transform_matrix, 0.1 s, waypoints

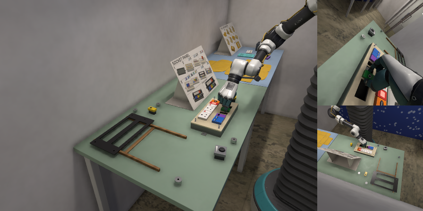R 330 -414 52, 3 -11 -99, 96 27 0, 10, tips 16 28 124, 17 61 125, 7 45 62, -11 43 56, -22 42 51. Base. Camera 1183 75 599, -55 -68 -48, -76 65 -4
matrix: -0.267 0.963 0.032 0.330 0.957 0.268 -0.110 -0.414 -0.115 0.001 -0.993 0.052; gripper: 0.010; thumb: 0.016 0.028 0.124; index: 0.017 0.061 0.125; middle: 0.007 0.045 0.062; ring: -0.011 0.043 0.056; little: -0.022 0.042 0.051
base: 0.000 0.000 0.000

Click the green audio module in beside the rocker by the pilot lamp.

matrix: -0.262 0.965 0.025 0.329 0.959 0.263 -0.102 -0.416 -0.105 -0.003 -0.994 0.050; gripper: 0.000; thumb: 0.018 0.057 0.114; index: 0.020 0.035 0.113; ring: -0.010 0.042 0.056; little: -0.021 0.041 0.051
